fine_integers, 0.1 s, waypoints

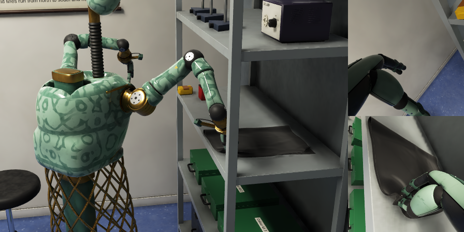R 202 -462 15, 1 0 -100, 100 -2 1, 0, tips 14 39 101, 18 49 105, 3 45 103. L 458 210 117, 0 0 -100, -82 -57 0, 81, tips 13 10 103, 18 -89 104, 3 -89 105. Camera -1054 -1148 665, 76 55 -34, 59 -81 -1
20161,-46214,1503,22380,21966,176,0,1389,3878,10079,1839,4904,10463,284,4523,10292,45829,21018,11718,-27832,14535,-47,8060,1270,1029,10332,1783,-8899,10427,347,-8949,10526

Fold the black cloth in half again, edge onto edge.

21187,-47289,3578,22913,21021,329,0,1823,6778,8168,1639,2304,9063,406,3540,9807,45869,21010,11726,-27758,14657,-44,8060,1268,1029,10332,1783,-8898,10428,347,-8947,10526
